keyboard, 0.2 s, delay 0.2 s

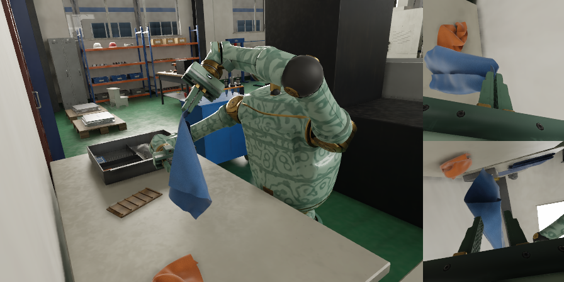R -140 395 869, 44 14 -89, 89 0 45, 36. L -75 155 739, -48 60 -64, -73 -68 -10, 3. Base. Camera 570, -2 32 95, 100 7 0

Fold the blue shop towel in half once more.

L> r1 s2 k4 e5 l2
